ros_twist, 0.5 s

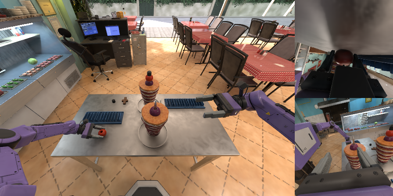R 415 -244 386, -1 99 -17, 100 1 0, 80. L 465 335 24, 8 -83 -55, 100 10 0, 57. Base. Head 0 45. Camera 132 0 721, 71 0 -70, 0 -100 0

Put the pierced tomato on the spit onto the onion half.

right_twist: {linear: {x: 0.000, y: 0.000, z: 0.000}, angular: {x: 0.00, y: 0.00, z: 0.00}}
right_gripper: {position: 0.080}
left_twist: {linear: {x: -0.001, y: 0.000, z: 0.010}, angular: {x: 0.00, y: 0.00, z: 0.00}}
left_gripper: {position: 0.051}
cmd_vel: {linear: {x: 0.000, y: 0.000}, angular: {z: 0.000}}
head: {pan: 0.00, tilt: 0.00}
